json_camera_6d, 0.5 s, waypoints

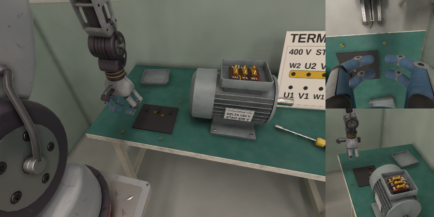R -140 5 643, 5 71 70, -96 -17 23, 21, tips 18 -19 130, 18 18 131, -18 18 131, -18 -18 130. Base. Camera 535, -7 -73 -68
{"arm": {"position": [-0.140, 0.005, 0.643], "rotation": [-0.283, 0.679, -0.677, -0.958, -0.166, 0.234], "gripper": 0.021, "thumb": [0.018, -0.019, 0.130], "index": [0.018, 0.018, 0.131], "middle": [-0.018, 0.018, 0.131], "ring": [-0.018, -0.018, 0.130]}, "base": [0.000, 0.000, 0.000]}

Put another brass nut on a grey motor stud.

{"arm": {"position": [-0.158, 0.060, 0.694], "rotation": [-0.278, 0.671, -0.687, -0.958, -0.141, 0.250], "gripper": 0.020, "thumb": [0.018, -0.019, 0.130], "index": [0.018, 0.018, 0.131], "middle": [-0.018, 0.018, 0.131], "ring": [-0.018, -0.019, 0.130]}, "base": [0.000, 0.000, 0.000]}
